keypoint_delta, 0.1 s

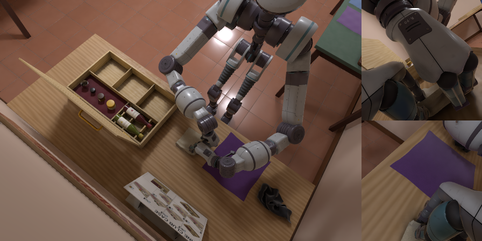R 250 1337 465, -31 92 24, 73 40 -55, 0, tips 22 46 154, 29 66 155, 6 63 156. L 191 1335 395, -32 92 24, 73 40 -55, 0, tips 22 -45 153, 30 -65 154, 6 -62 155. Base. Camera 2197, 7 91 40, 100 -8 0

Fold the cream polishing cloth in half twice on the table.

R508505494496497503496498503t501520493i500489496m500493497 L508506493495498504495497503t501485495i499508497m500506497 B500500500
